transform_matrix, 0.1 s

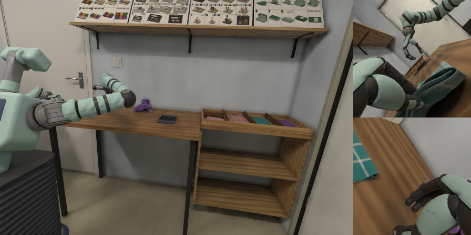R 613 -221 902, 7 2 -100, 94 34 7, 33, tips 12 16 104, 18 62 105, 3 62 105. L 619 158 856, -1 -62 -79, 0 79 -62, 0, tips 10 -33 106, 14 -46 106, 4 -45 106. Base. Camera -497 -849 1158, 95 13 -27, 15 -99 6
right matrix: -0.336 0.939 0.066 0.613 0.942 0.336 0.018 -0.221 -0.005 0.068 -0.998 0.902; gripper: 0.033; thumb: 0.012 0.016 0.104; index: 0.018 0.062 0.105; middle: 0.003 0.062 0.105
left matrix: -1.000 -0.001 -0.006 0.619 0.002 0.788 -0.616 0.158 0.005 -0.616 -0.788 0.856; gripper: 0.000; thumb: 0.010 -0.033 0.106; index: 0.014 -0.046 0.106; middle: 0.004 -0.045 0.106
base: 0.000 0.000 0.000

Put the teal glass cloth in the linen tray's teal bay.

right matrix: -0.328 0.942 0.074 0.612 0.945 0.328 0.018 -0.223 -0.007 0.075 -0.997 0.902; thumb: 0.013 0.016 0.104
left matrix: -1.000 -0.004 0.005 0.620 -0.006 0.809 -0.588 0.152 -0.001 -0.588 -0.809 0.869; thumb: 0.015 -0.055 0.097; index: 0.016 -0.030 0.101; middle: 0.004 -0.038 0.103
